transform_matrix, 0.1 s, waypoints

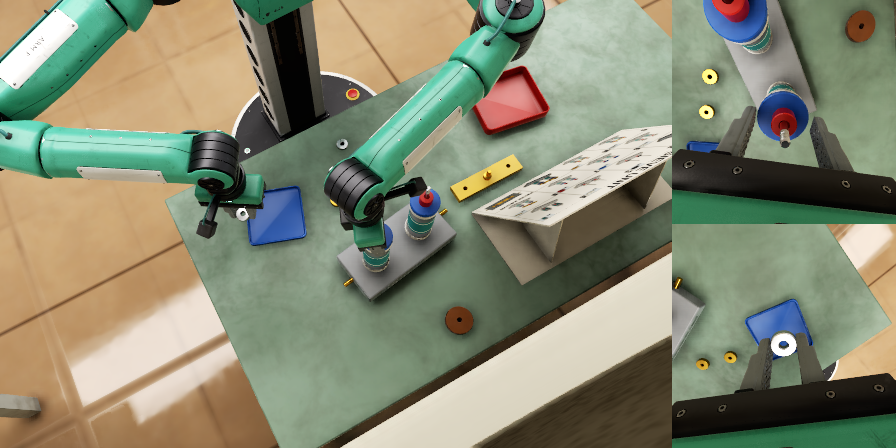R 426 -332 207, 0 0 -100, -57 -82 0, 26. L 595 -139 207, 8 17 -98, 90 -44 0, 60. Base. Camera 875 -342 1155, -33 15 -93, 51 86 -5
right matrix: 0.821 -0.571 0.001 0.426 -0.571 -0.821 0.004 -0.332 -0.001 -0.003 -1.000 0.207; gripper: 0.026
left matrix: 0.434 0.897 0.080 0.595 0.882 -0.441 0.167 -0.139 0.185 -0.002 -0.983 0.207; gripper: 0.060
base: 0.000 0.000 0.000

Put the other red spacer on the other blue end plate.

right matrix: 0.820 -0.572 0.001 0.426 -0.572 -0.820 0.002 -0.332 0.000 -0.002 -1.000 0.207; gripper: 0.000
left matrix: 0.434 0.897 0.081 0.594 0.882 -0.442 0.166 -0.138 0.184 0.000 -0.983 0.218
